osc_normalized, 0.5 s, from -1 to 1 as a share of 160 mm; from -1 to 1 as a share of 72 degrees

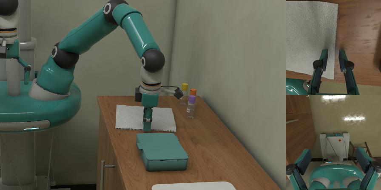R 548 7 989, 0 0 -100, 0 -100 0, 96. L 481 446 827, -18 3 -98, 97 -16 -18, 26. Camera 1884 99 1458, -91 21 -35, 20 98 7

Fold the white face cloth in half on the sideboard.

[0.000, 0.000, 0.000, 0.000, 0.000, 0.000, -1.00, -0.001, 0.001, -0.061, 0.000, 0.000, 0.000, 0.46]
